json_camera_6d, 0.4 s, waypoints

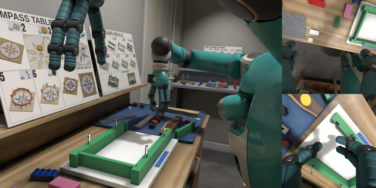R 61 57 866, -5 98 19, 45 19 -87, 28, tips 0 -23 145, 12 22 147, -12 22 147. L -94 -60 389, -5 98 19, 20 -18 96, 126, tips 0 75 145, 12 -74 147, -12 -74 147. Base. Camera 1218, 5 -98 -19
{"right": {"position": [0.061, 0.057, 0.866], "rotation": [0.890, -0.039, 0.455, 0.453, 0.194, -0.870], "gripper": 0.028, "thumb": [0.000, -0.023, 0.145], "index": [0.012, 0.022, 0.147], "middle": [-0.012, 0.022, 0.147]}, "left": {"position": [-0.094, -0.060, 0.389], "rotation": [-0.978, -0.087, 0.189, 0.202, -0.178, 0.963], "gripper": 0.126, "thumb": [0.000, 0.075, 0.145], "index": [0.012, -0.074, 0.147], "middle": [-0.012, -0.074, 0.147]}, "base": [0.000, 0.000, 0.000]}

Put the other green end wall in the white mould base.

{"right": {"position": [0.186, 0.066, 0.971], "rotation": [0.625, -0.117, 0.772, 0.779, 0.157, -0.607], "gripper": 0.027, "thumb": [0.000, -0.022, 0.145], "index": [0.012, 0.021, 0.147], "middle": [-0.012, 0.021, 0.147]}, "left": {"position": [-0.094, -0.060, 0.389], "rotation": [-0.978, -0.088, 0.189, 0.202, -0.177, 0.963], "gripper": 0.126, "thumb": [0.000, 0.075, 0.145], "index": [0.012, -0.074, 0.147], "middle": [-0.012, -0.074, 0.147]}, "base": [0.000, 0.000, 0.000]}
